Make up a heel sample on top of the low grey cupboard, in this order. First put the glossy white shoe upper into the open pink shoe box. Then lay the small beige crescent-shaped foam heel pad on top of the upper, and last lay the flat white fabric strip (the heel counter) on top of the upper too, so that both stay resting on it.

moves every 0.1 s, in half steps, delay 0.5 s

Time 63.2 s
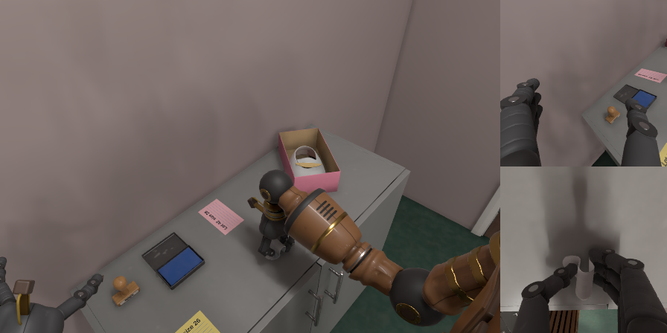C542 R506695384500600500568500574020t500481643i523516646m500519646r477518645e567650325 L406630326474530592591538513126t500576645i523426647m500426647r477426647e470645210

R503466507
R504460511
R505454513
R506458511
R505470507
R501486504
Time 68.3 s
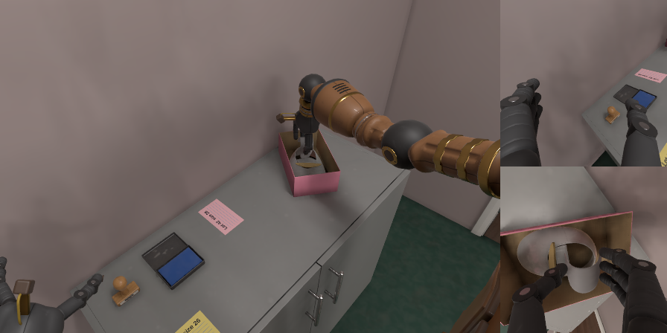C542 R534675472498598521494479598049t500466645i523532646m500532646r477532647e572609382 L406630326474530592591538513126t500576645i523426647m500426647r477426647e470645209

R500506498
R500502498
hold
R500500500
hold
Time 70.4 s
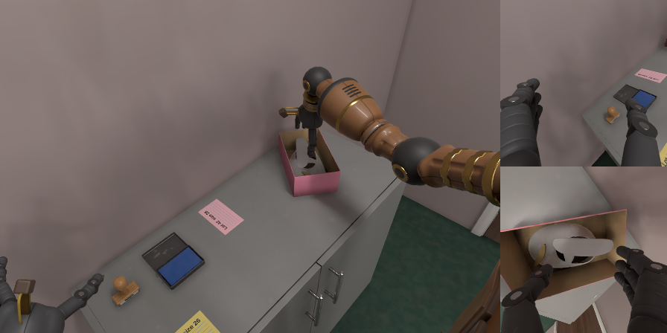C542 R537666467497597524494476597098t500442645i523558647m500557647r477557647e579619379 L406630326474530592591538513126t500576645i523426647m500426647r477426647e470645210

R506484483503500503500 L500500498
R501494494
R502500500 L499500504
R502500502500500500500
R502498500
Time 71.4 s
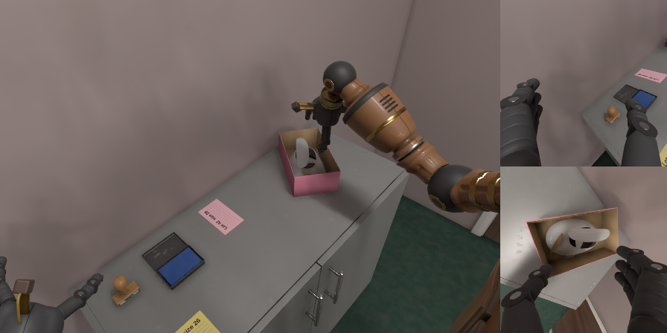C542 R542651454492593537495463593099t500441645i523558647m500557647r477558647e597630372 L406630326474530592591538513126t500576645i523426647m500426647r477426647e470645210

R493516515500468490500t500504500i500488500m500489500r500488500 L500500498
R493518515500466490500t500506500i500495500m500495500r500495500
R493518515500466490500t500508500i500496500m500496500r500496500
R497518516498468489500t500510500 L502500500
R497516514500468490500t500505499i500495499m500495499r500495499
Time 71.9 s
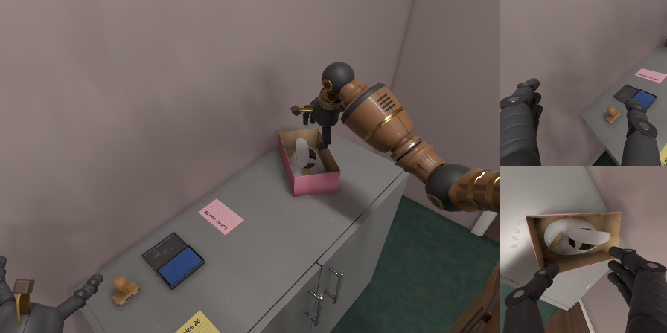C542 R541653455492593536482464591074t500453645i523545647m500544647r477545647e596630372 L406630326474530592591538513126t500576645i523426647m500426647r477426647e470645210

R493516515500466490500t500502500i500499500m500499500r500499500
R490518516500466490500t500505499i500498500m500498500r500497500 L498498500
R488518518501466488500t500513497i500494499m500494499r500494499
R490518516501466488500t500503500i500499500m500499500r500499500 L498500500
R493518515500466490500i500502500m500502500r500503500
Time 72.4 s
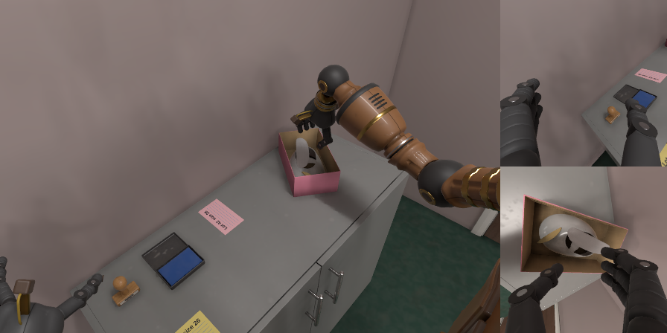C542 R539658460491594532450468581057t500460645i523534647m500534647r477534647e592628374 L406630326474530592591538513126t500576645i523426647m500426647r477426647e470645210

R495516515500468490500i500504501m500504501
R497516516500468490500t500497501
R497518516498466489500r500501500 L502500500
R495518515500466490500
R493518515501468488500
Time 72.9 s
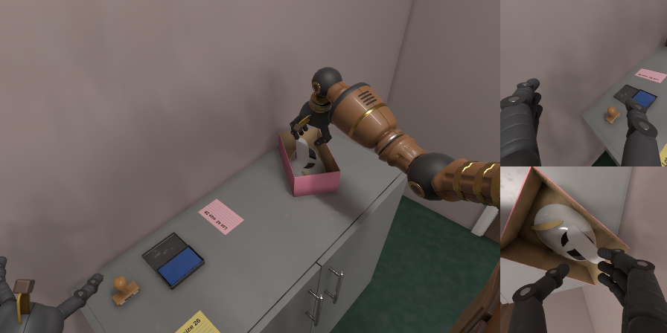C542 R537664464491595529424475559042t500470644i523529646m500529646r477529646e586625376 L406630326474530592591538513126t500576645i523426647m500426647r477426647e470645210

R493516515500470490500
R495514513500470492500
R496512509500476492500
R496508507501484494500
R499504506501490496500
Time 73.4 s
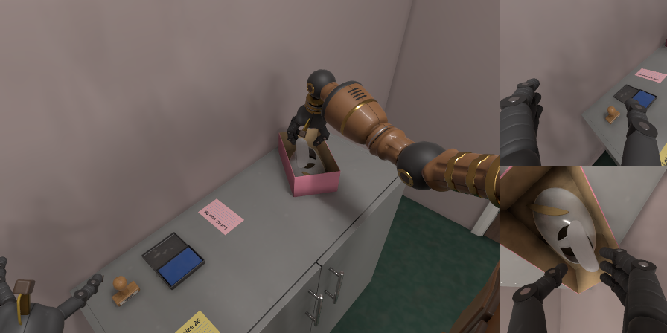C542 R535669469492596525406484531049t500466645i523533647m500533647r477533646e580619379 L406630326474530592591538513126t500576645i523426647m500426647r477426647e470645210

hold
hold
R500500498
hold
R500510498
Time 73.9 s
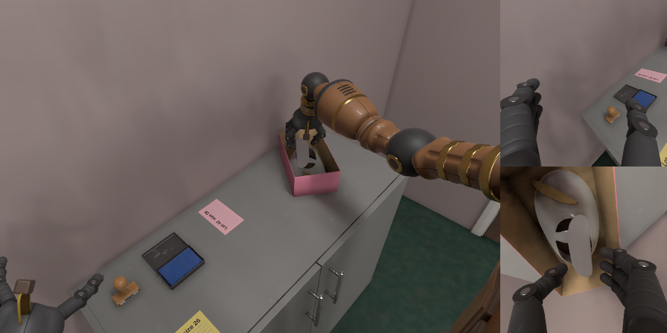C542 R534673472494597523401492508050t500466645i523533647m500533647r477533646e574613381 L406630326474530592591538513126t500576645i523426647m500426647r477426647e470645210

R502526500
R502536500
R502532500
R502528500
R502522498
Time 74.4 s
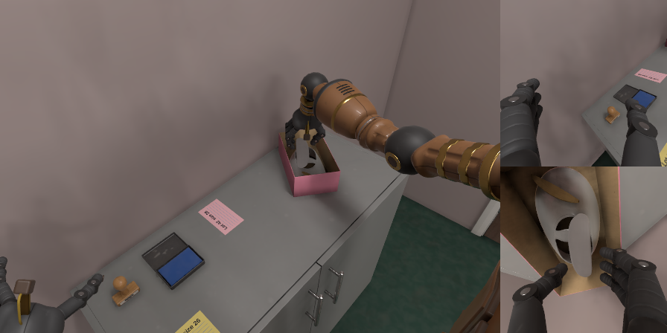C542 R533673472494597523400493506050t500466645i523533647m500533647r477533646e574612381 L406630326474530592591538513126t500576645i523426647m500426647r477426647e470645210

R500514498
R502506500
hold
hold
Rt500505500i500495500m500495500r500495500
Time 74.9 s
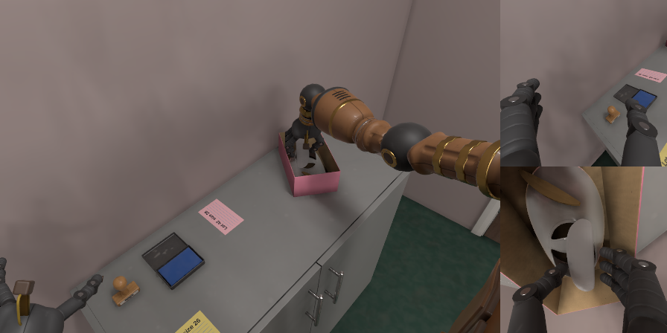C542 R533682472494597523400493506050t500466645i523533647m500533647r477533646e572610382 L406630326474530592591538513126t500576645i523426647m500426647r477426647e470645209

hold
Rt500506500i500495500m500495500
Rt500502500i500499500m500499500r500500501
Rt500504499i500498500m500498500r500499500
Rt500504499i500498500m500497500r500498500
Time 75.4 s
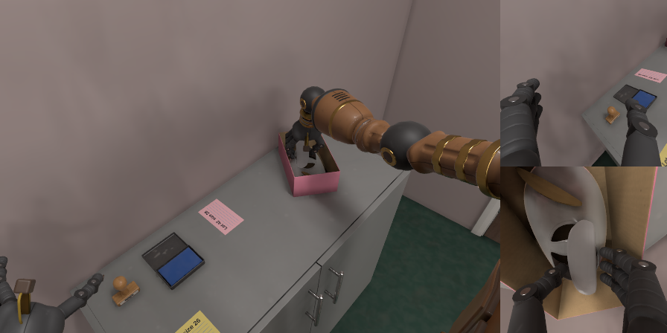C542 R534684472494597523400493506049t500466645i523533647m500533647r477533646e571609382 L406630326474530592591538513126t500576645i523426647m500426647r477426647e470645210

Rm500497499
Ri500498499
Rt500503499m500497499
Rr500498500
Ri500499500
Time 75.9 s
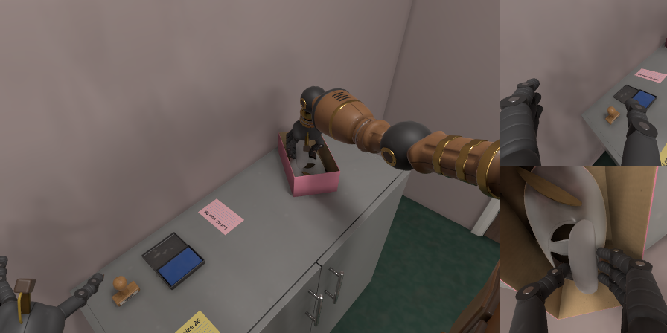C542 R534684472494597523400493506041t500471645i523528647m500529647r477529647e571610382 L406630326474530592591538513126t500576645i523426647m500426647r477426647e470645210

Rt500502500
R498490500
R498478500i500499500
R501470496t500502500m500498500
R501464494i500498500m500498500r500499500
R502452492t500502500
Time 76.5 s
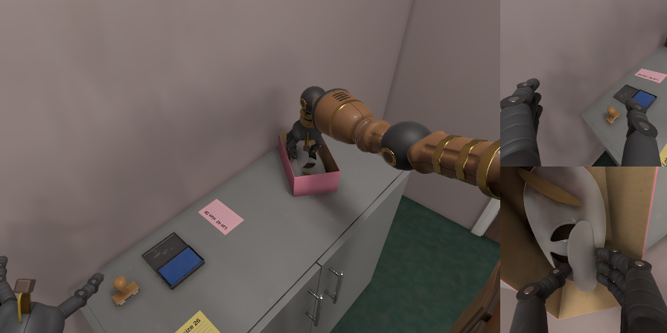C542 R534684472494597523400493506036t500473644i523526646m500527646r477527647e571610382 L406630326474530592591538513126t500576645i523426647m500426647r477426647e470645210

R501442488t500499501i500500501m500500501r500499500
R501450488r500499500
R500464492
R501480494t500499500
hold
